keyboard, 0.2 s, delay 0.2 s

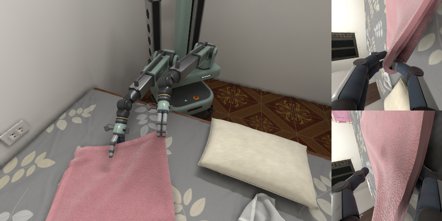R -234 720 391, -12 50 -86, 8 87 50, 77, tips 0 -49 146, 12 48 147, -12 43 147. L -12 597 424, -6 44 -90, 3 90 44, 0, tips 0 10 146, 12 -6 147, -12 -7 147. Camera 775, 1 73 69, 100 -1 0

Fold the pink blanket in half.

R> a33 f2 s1 k1 q1 x20 thumb 0 4 -1 index 0 -4 -1 middle 0 -4 -1
